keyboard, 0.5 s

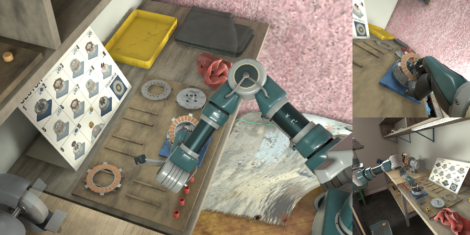R 19 1020 826, 7 85 52, 29 -51 81, 11, tips 17 28 107, 18 64 108, 7 44 66, -10 43 59, -22 41 53. Base. Camera 1084, 0 73 68, 100 0 0

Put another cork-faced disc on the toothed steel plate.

> f3 x1 thumb 0 -1 3 index 0 3 2
